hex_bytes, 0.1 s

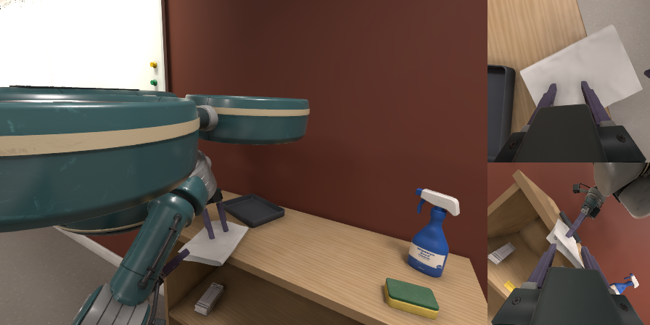R -159 440 584, 43 0 90, 55 -79 -27, 50. L -68 444 736, 30 92 -27, -68 0 -74, 50. Camera 459, 1 27 96, 100 -3 0

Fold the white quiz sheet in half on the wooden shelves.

7C48377D37CB7DD9735FD7FD81D7FF8527EC7495F4
